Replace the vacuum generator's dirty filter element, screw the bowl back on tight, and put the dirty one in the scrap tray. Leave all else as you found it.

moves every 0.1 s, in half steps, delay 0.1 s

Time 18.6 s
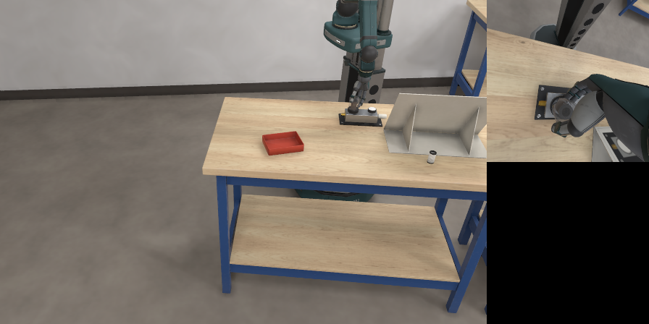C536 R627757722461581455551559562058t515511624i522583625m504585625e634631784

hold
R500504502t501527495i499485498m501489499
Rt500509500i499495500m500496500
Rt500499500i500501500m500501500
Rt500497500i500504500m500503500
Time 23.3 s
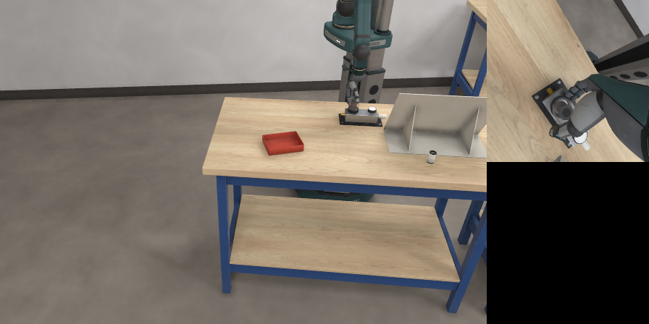C536 R626757723510580441487560579066t515507624i521587625m504587626e630628786

Rt499500500i500495500m500495500
R498500500500498500500t500503500i500498500m500499499
R498500500500486500500t500510500i499496500m500498499
R496500499500470500500t501516499i499493500m500496499
R493500497500444500500t501517499i500491500m500495500
R491502497500422500500t500517499i500490500m500492500
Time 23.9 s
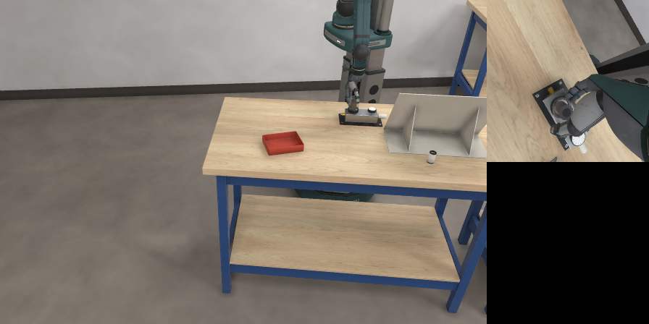C536 R626757722519580443475560576061t516509624i521584625m504586625e629629786

R491502495498408500500m500492499
R493502493498404500500
R494502491498400500500
R494502489498398500500
R496502488498398500500
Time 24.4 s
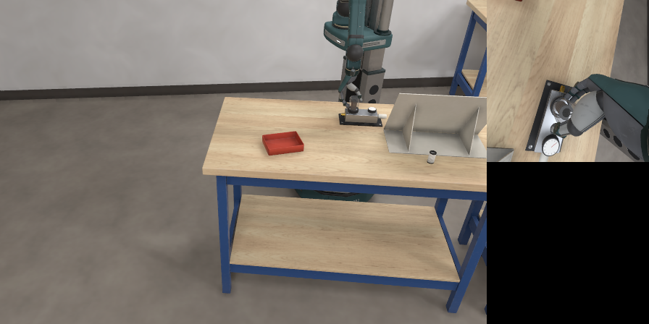C536 R626757722556580480426560529060t516509624i521583626m504585625e625631785

R500502490496396501500
R502502489498394500500
R504502489498394500500
R506502489500392500500t498517498i500492499m501493499
R507502491500390500500
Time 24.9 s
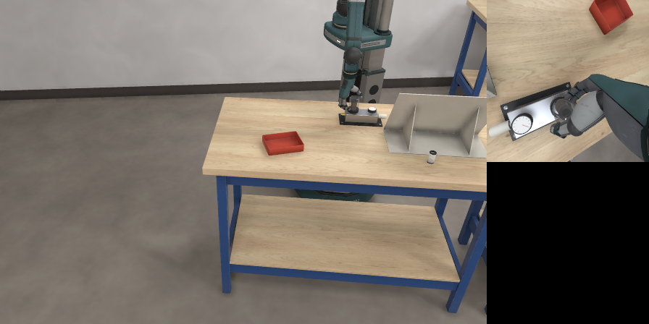C536 R626757721549580534435560454060t516509625i521582626m503585625e624636781

R509502492500388500500
R512502496500388500500
R512502498502386500500
R512502500502386500500
R511502502502386500500
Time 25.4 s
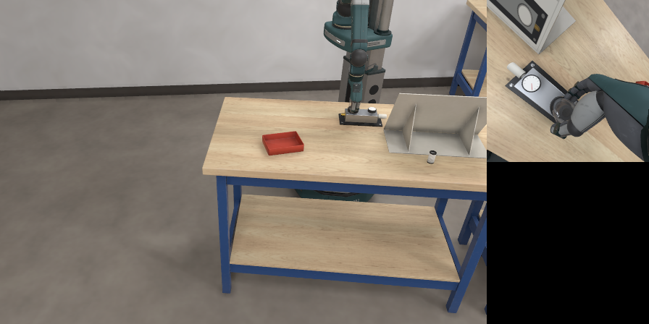C536 R627757721494581559508559420060t516509624i521582625m504585625e628639779

R509502505502386502500
R509502507504386501500
R508502509504386501500
R504502510502388502500
R502502510502390502500
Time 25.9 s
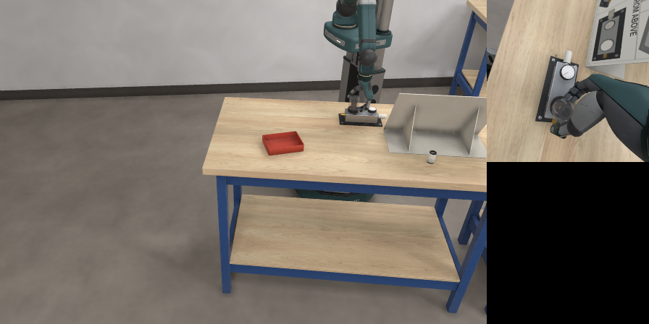C536 R627757722445580523573560468060t516509624i521583625m504585625e633636780

R500502510504390501500
R498502511504392501500
R495504509502398500500t497517499
R493504507502406500500
R495502505500428500500
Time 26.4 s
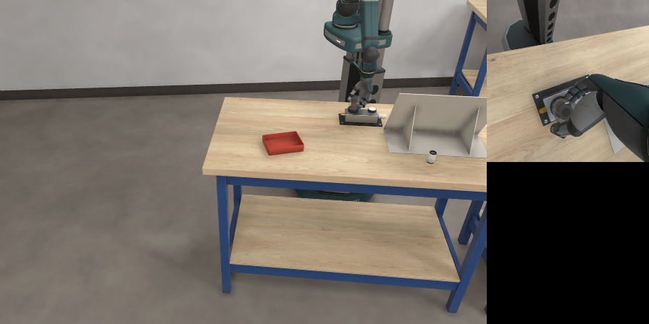C536 R627757723450580467567560544060t516509624i521583625m504585625e634632784

R496504503500454500500
R498504500500478500500
hold
R500502500498498500500
hold
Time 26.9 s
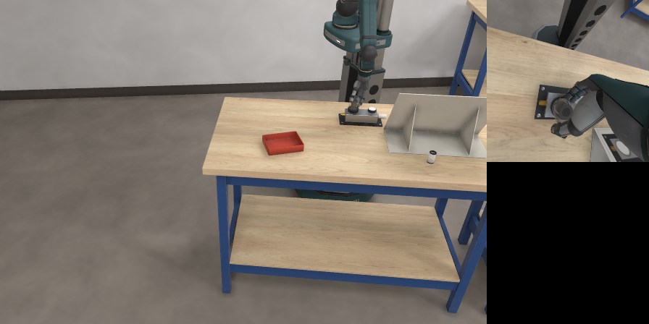C536 R627757723462580455551559562060t515509624i521583625m504585625e634631784

hold
R502504500t499513499i500494500m501494500
Rt500504500i500498500m500498500
Rt500499500i500501500m500501500
R502502500498502500500t500497500i500504500m500504500
Rt500496500i500506500m500506500
R502502500498502500500t500494500i500510500
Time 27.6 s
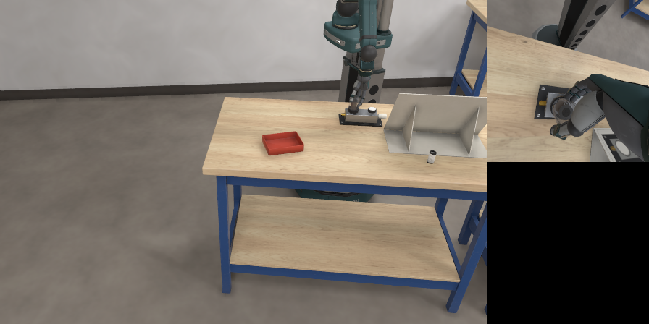C536 R627757723461580454551560562066t515506624i522586625m504589625e634631784

R502502500498514500500i499509500
R502500498500532500500t500498500i500503500
R505500495500558500500
R507500491500582500500i500498500
R505500491500598500500
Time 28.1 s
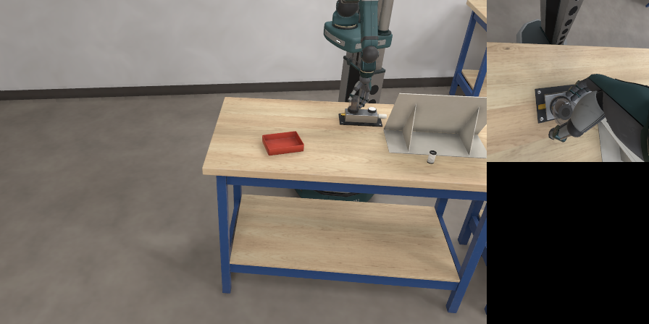C536 R627757722446580474572560536075t515502624i521592625m504591625e635633783

R502500489500606500500
R498500490500608500500
R498500488498608500500
R496500488498610500500
R494500491500612500500
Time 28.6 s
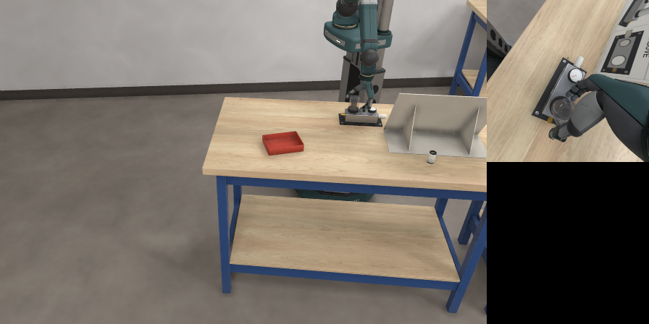C536 R627757721449580532568560457074t515502624i521591625m504591625e632638779

R491500491500612500500
R489500494498614500500
R487500496498614500500
R488498498500612500500
R488500500500612500500
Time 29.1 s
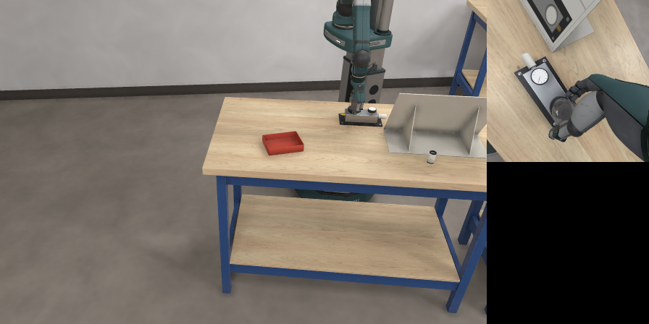C536 R626757721503580560496560420074t515502624i521591625m504591625e627639779

R488500504500612500500
R489500508500612500500
R491498509500610500500
R493500509498608500500
R496500511500606500500
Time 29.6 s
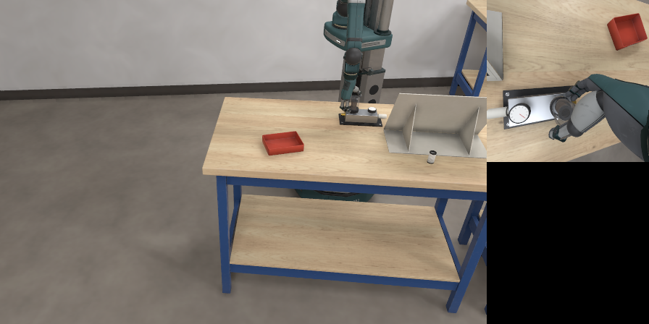C536 R626757721554580527429560464074t515502624i521591625m504591625e624634782

R496500511500606500500
R498500511500604500500
R502500512500602500500
R504500512500602500500
R506500511502600500500
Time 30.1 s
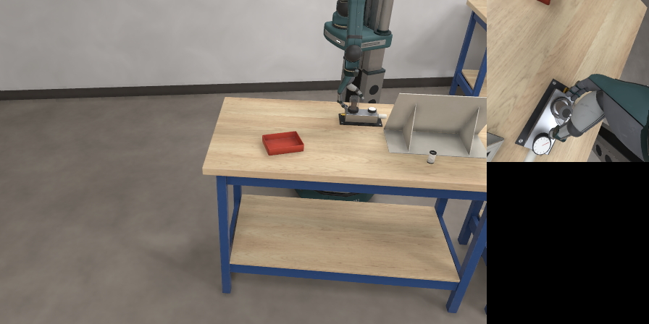C536 R625757722553580470430560539074t515502624i521591625m504591625e626629786

R508500509502598500500
R507500507500594500500
R509500505500588500500
R507500503500566500500
R504500501500542500500
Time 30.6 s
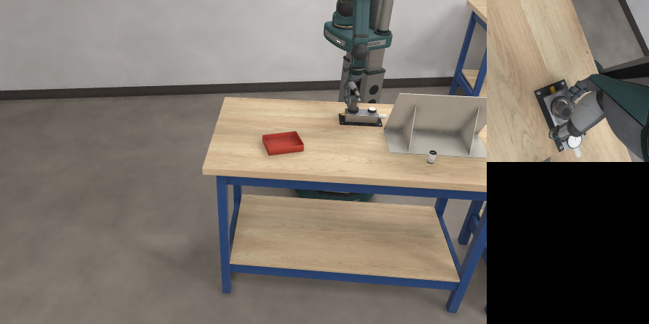C536 R626757723515580442480560577074t515502624i521591625m504591625e630628786

R500500500500520500500
hold
hold
hold
Rt500505500i500494500m500495500
R500500502
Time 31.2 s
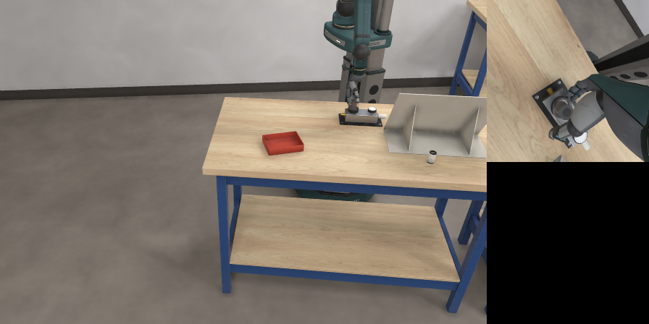C536 R626757723510580440487560579072t515503624i521590625m504590625e630628786

R500500502500502500500i500495500m500495500
Rt500504500i500500501m500495500
Rt500499500i500501500m500495500
R500500500500496500500t500502500i500497500m500499500
R498500498500484500500t501509500i500492500m500498500
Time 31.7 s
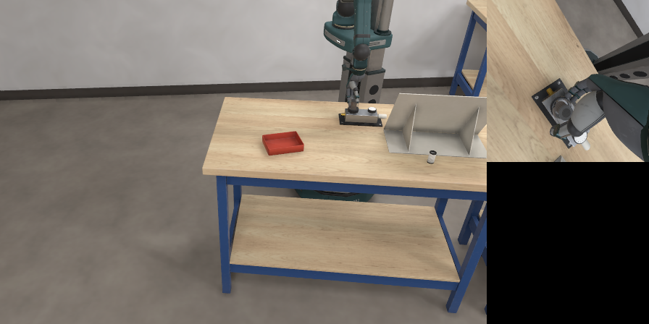C536 R626757723510580441487560579066t515506624i521587625m504585625e630628786

R496500499500470500500t501507500i500495500m500499500
R493500497500446500500t500507500i500495500m500498500
R493500495500422500500t500507500i500495500m501497500
R491500493500408500500t499509500i500494500m501496500
R492500491498402500500t499510500i500493500m501495500
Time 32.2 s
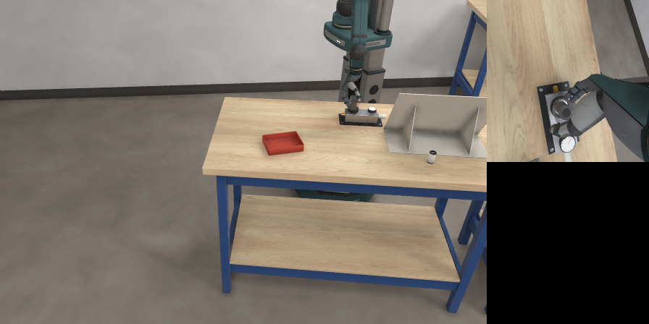C536 R626757722541580456446560560062t516508624i521584626m504585625e627629786

R494500491498402500500t499511499m500495499
R496500490498400500500t499512499i500494499m500494499
R498502490498398500500t499513499i500494499
R500500490498396500500t499514499i500493499m501493499
R502500489498394500500t499515499i500492500
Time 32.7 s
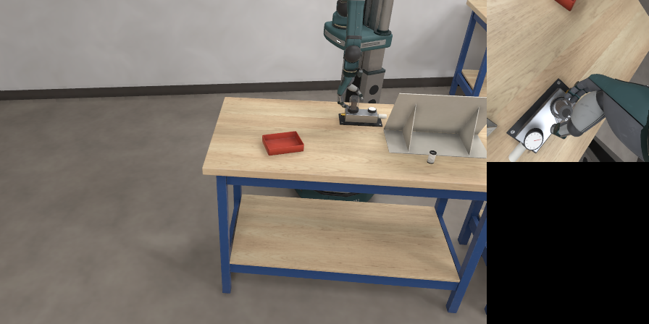C536 R626757722560580507421560491060t516509624i522583625m504585625e624632784

R504500489498392500500
R507500491500392500500
R507502493500392500500
R509502494500390500500
R512500496500388500500
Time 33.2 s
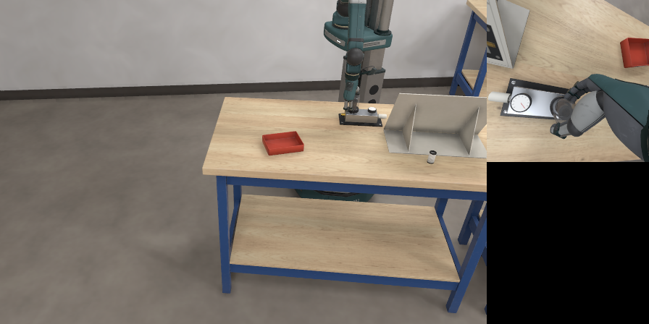C536 R626757721525580554466559427060t516509624i522582625m504584625e626637780

R512500498502386500500
R512502500502388502500t498516499
R511502502502386500500
R509502507502386502500
R509502509504386501500
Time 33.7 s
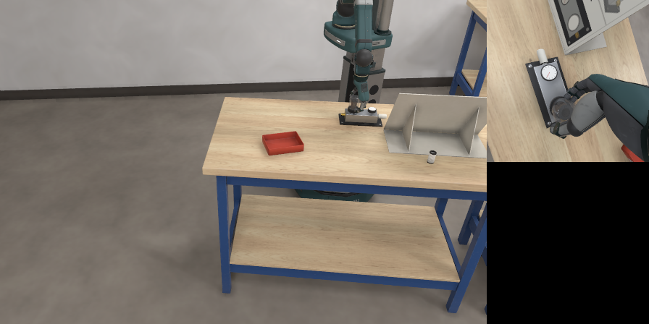C536 R627757721464581547547559435059t516509624i522582625m504584625e631638779

R506502509504388501500
R504502510504388501500
R502502512502390502500
R498502512502390502500
R496502511504392501500
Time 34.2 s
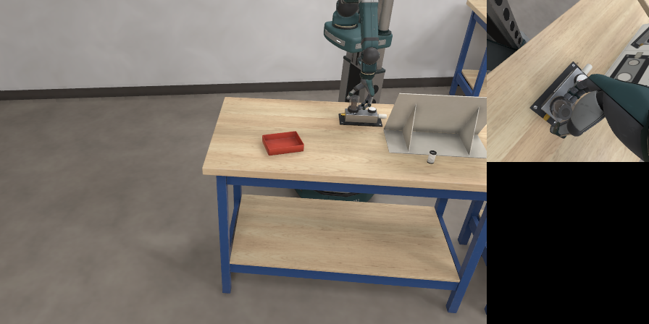C536 R627756722440580492579560508060t516509625i522583625m504585625e634634782

R495502509504398501500
R493504507502406500500
R495504505500430500500
R496502503500456500500
R498502500498478500500
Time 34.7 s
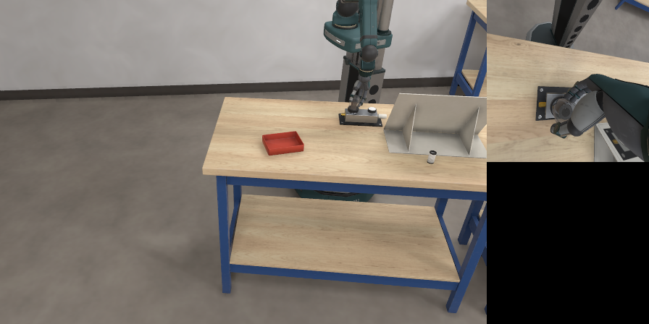C536 R627756723460580456553560561060t515509624i522583625m504585625e634631784

hold
R500502500498500500500
hold
Rt498511499i499494499m500494499
Rt499504500i500498500m500498500
Rt500499500i500501500m500501500
Rt500497500i500504500m500504500
Rt500495500i500506500m500506500
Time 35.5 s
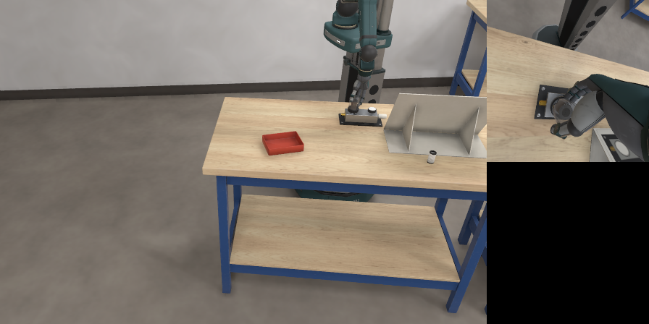C536 R627756723462580454551560562063t515507624i522583625m504586625e634630785

Rt500494500i500510500
R502502500498504500500i499510500
R502500500500516500500t500498500i499504500
R504498497500532500500i499500500
R505500495500558500500i500498500
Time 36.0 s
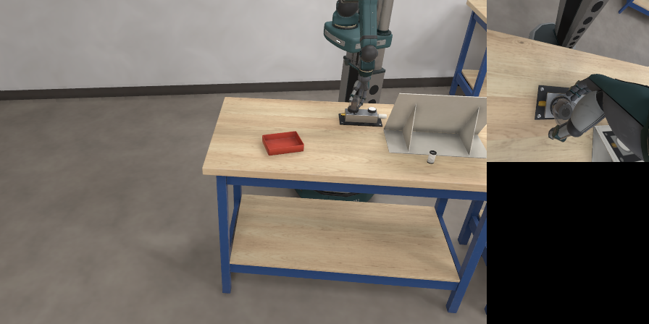C536 R627757723456580459558560555075t515502624i521593625m504591625e634631784

R505500493500582500500
R505500491500598500500
R502500489498604500500
R500500488498608500500
R498500488500610500500
